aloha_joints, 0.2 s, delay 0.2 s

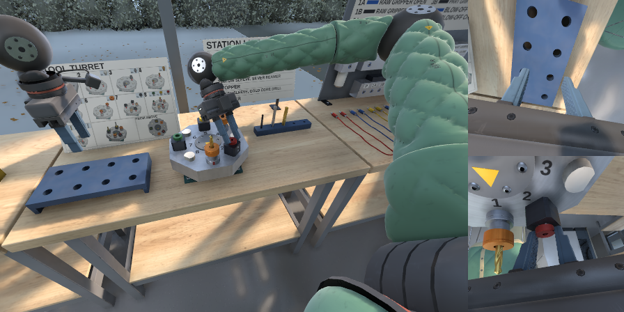R joints 113 48 -112 116 -49 104 -129, 565 -223 128, -59 -16 -79, 26 -97 0, 27. L joints 118 46 -106 119 108 -84 -30, 651 153 175, 1 0 -100, -99 17 -1, 51. Torso joints 492. Base. Camera 139 -35 459, 69 -31 -65, -41 -91 0
[2.064, 0.802, -1.857, 2.074, 1.890, -1.475, -0.529, 0.46, 1.974, 0.832, -1.951, 2.029, -0.864, 1.818, -2.257, 0.24, 0.492, 0.000, 0.000, 0.000]

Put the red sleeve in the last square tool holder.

[2.064, 0.802, -1.857, 2.074, 1.890, -1.475, -0.529, 0.46, 1.970, 0.833, -1.949, 2.029, -0.867, 1.819, -2.256, 0.00, 0.491, 0.000, 0.000, -0.001]
